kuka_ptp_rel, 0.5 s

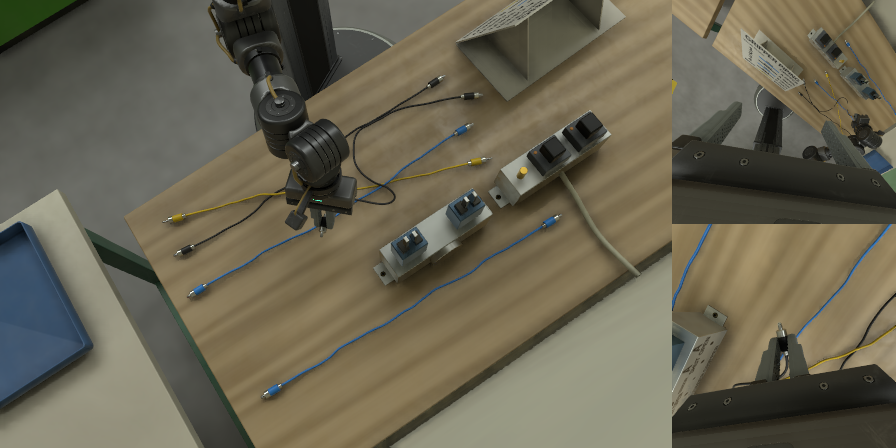R joints -8 -1 42 117 -23 -98 54, 303 -495 70, 8 -25 -97, -95 -30 0, 12. L joints 147 -3 -122 93 -49 55 -169, 457 0 571, 0 0 -100, 0 -100 0, 110. Torso joints 941. Base. Camera 535 -691 1111, -19 18 -96, 87 48 -8

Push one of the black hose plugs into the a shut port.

R: PTP_REL {A1 1.92, A2 -1.57, A3 -1.90, A4 -1.09, A5 -3.72, A6 2.13, A7 -10.21}
R: GRIP(0.2)
L: PTP_REL {A1 0.00, A2 -0.06, A3 0.01, A4 -0.06, A5 -0.01, A6 0.03, A7 0.01}
